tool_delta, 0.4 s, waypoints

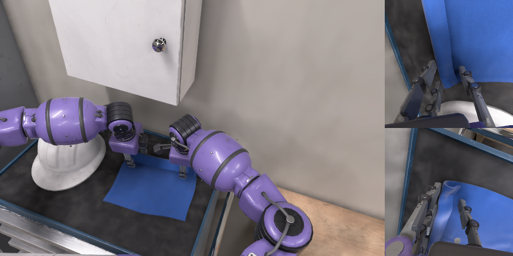R 34 744 617, 4 96 29, -15 29 -94, 46. L -144 743 654, 5 96 29, -15 29 -94, 46. Camera 1740, 5 67 74, 100 -8 0

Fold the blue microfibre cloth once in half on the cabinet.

R500462503514501501500 L500463504512500502500
